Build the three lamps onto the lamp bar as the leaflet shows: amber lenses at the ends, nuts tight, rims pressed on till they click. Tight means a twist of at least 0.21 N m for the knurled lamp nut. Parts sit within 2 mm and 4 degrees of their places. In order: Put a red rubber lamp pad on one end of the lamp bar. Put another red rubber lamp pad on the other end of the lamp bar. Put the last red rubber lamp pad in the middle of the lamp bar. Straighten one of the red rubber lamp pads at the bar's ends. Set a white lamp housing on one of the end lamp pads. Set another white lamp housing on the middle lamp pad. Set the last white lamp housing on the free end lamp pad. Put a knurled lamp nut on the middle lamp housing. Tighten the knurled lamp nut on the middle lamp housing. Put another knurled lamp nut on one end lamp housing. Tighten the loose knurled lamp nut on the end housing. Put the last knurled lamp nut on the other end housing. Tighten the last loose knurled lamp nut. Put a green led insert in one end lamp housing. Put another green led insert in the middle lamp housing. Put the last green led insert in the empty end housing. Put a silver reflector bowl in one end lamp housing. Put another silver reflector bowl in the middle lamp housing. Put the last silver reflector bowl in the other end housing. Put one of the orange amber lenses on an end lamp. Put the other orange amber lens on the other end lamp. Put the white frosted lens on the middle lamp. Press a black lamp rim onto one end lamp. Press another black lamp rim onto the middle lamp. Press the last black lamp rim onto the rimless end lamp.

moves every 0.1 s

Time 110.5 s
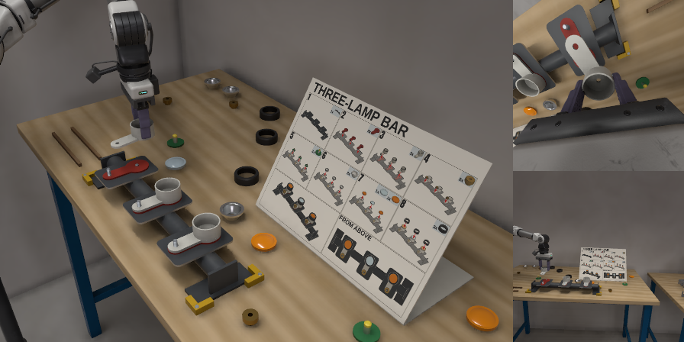C533 R436645516500600501459499591051e397572598

R488513472499510500500
R492518481499507500500
R496517490
R499514496500502500500e506503496
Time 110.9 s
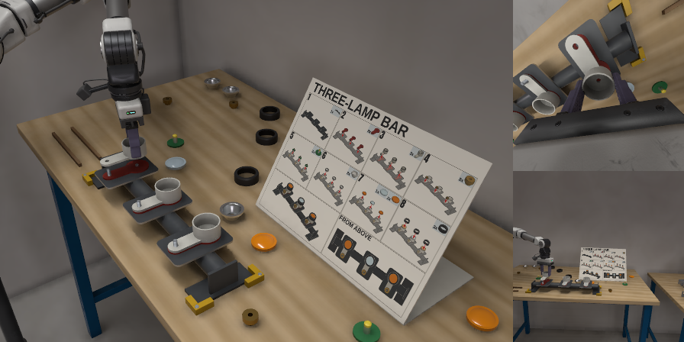C533 R433652508500600500467500595051e404575593

R500507500
R500502501500500500500
hold
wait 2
R500500500
